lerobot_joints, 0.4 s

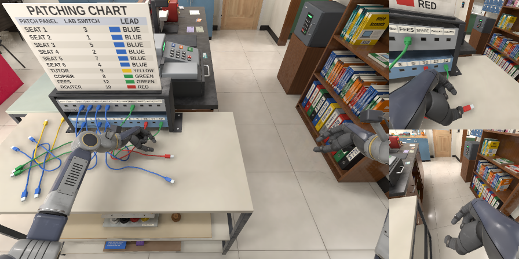R joints 76 35 -40 113 47 -90 32, 458 -371 1058, 28 45 -85, 85 -53 0, 15, tips 15 25 124, 15 68 125, 6 43 74, -10 40 66, -22 39 59. L joints 51 36 -56 73 73 -58 2, 574 169 909, -4 -71 -70, -100 6 0, 16, tips 15 -25 124, 15 -68 126, 7 -43 74, -10 -40 66, -22 -40 59. Torso joints 633. Base. Head 0 47. Camera 113 0 1493, 68 0 -73, 0 -100 0
{"right_j1.pos": 76.4, "right_j2.pos": 34.8, "right_j3.pos": -40.2, "right_j4.pos": 113.1, "right_j5.pos": 47.0, "right_j6.pos": -90.5, "right_j7.pos": 32.5, "right_grip.pos": 16, "right_thumb_x.pos": 15.4, "right_thumb_y.pos": 25.4, "right_thumb_z.pos": 124.4, "right_index_x.pos": 15.3, "right_index_y.pos": 67.9, "right_index_z.pos": 125.5, "right_middle_x.pos": 6.1, "right_middle_y.pos": 43.0, "right_middle_z.pos": 73.9, "right_ring_x.pos": -9.8, "right_ring_y.pos": 40.2, "right_ring_z.pos": 65.8, "right_little_x.pos": -21.5, "right_little_y.pos": 39.1, "right_little_z.pos": 59.2, "left_j1.pos": 51.5, "left_j2.pos": 35.7, "left_j3.pos": -56.0, "left_j4.pos": 73.4, "left_j5.pos": 73.2, "left_j6.pos": -57.5, "left_j7.pos": 2.2, "left_grip.pos": 16, "left_thumb_x.pos": 14.7, "left_thumb_y.pos": -25.1, "left_thumb_z.pos": 124.2, "left_index_x.pos": 15.0, "left_index_y.pos": -68.0, "left_index_z.pos": 125.7, "left_middle_x.pos": 6.5, "left_middle_y.pos": -43.4, "left_middle_z.pos": 73.9, "left_ring_x.pos": -9.7, "left_ring_y.pos": -40.0, "left_ring_z.pos": 66.1, "left_little_x.pos": -21.7, "left_little_y.pos": -39.5, "left_little_z.pos": 59.1, "t1.pos": 632.5, "forward.pos": 0.0, "left.pos": 0.0, "turn_left.pos": 0.0, "pan.pos": 0.0, "tilt.pos": 47.0}

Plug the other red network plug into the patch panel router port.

{"right_j1.pos": 76.4, "right_j2.pos": 34.8, "right_j3.pos": -40.2, "right_j4.pos": 113.1, "right_j5.pos": 47.0, "right_j6.pos": -90.5, "right_j7.pos": 32.5, "right_grip.pos": 16, "right_thumb_x.pos": 15.5, "right_thumb_y.pos": 25.3, "right_thumb_z.pos": 124.4, "right_index_x.pos": 15.1, "right_index_y.pos": 67.2, "right_index_z.pos": 125.1, "right_middle_x.pos": 6.1, "right_middle_y.pos": 43.1, "right_middle_z.pos": 74.0, "right_ring_x.pos": -9.8, "right_ring_y.pos": 40.1, "right_ring_z.pos": 65.8, "right_little_x.pos": -21.3, "right_little_y.pos": 39.2, "right_little_z.pos": 59.2, "left_j1.pos": 49.5, "left_j2.pos": 32.8, "left_j3.pos": -55.4, "left_j4.pos": 68.0, "left_j5.pos": 74.3, "left_j6.pos": -53.8, "left_j7.pos": -4.2, "left_grip.pos": 16, "left_thumb_x.pos": 14.4, "left_thumb_y.pos": -24.9, "left_thumb_z.pos": 124.2, "left_index_x.pos": 14.9, "left_index_y.pos": -68.2, "left_index_z.pos": 125.7, "left_middle_x.pos": 6.4, "left_middle_y.pos": -43.5, "left_middle_z.pos": 73.8, "left_ring_x.pos": -9.7, "left_ring_y.pos": -40.5, "left_ring_z.pos": 65.8, "left_little_x.pos": -21.2, "left_little_y.pos": -39.6, "left_little_z.pos": 58.4, "t1.pos": 632.6, "forward.pos": 0.0, "left.pos": 0.0, "turn_left.pos": 0.0, "pan.pos": -0.2, "tilt.pos": 46.9}
